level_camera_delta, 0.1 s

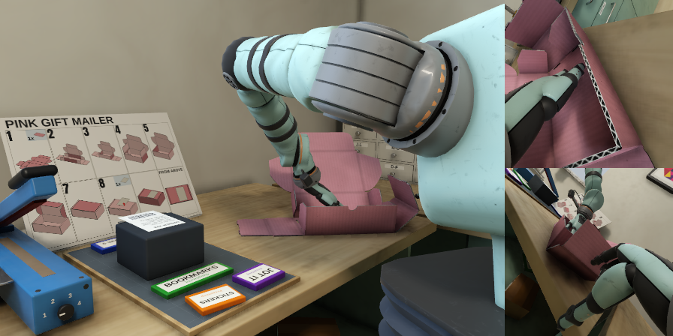R 450 267 995, -50 86 9, -85 -50 15, 61, tips 13 -10 103, 13 89 104, 5 37 62. L 166 314 964, -13 99 -4, -93 -14 -34, 25, tips 47 -87 62, 23 -120 81, 4 -129 86. Base. Camera 1118, 0 17 98, 100 -1 0

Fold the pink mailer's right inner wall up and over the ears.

R497489505500494509499t501500500i500500500m500501500 L497507498497500505485t500500500i500500500m501518515 B500500500
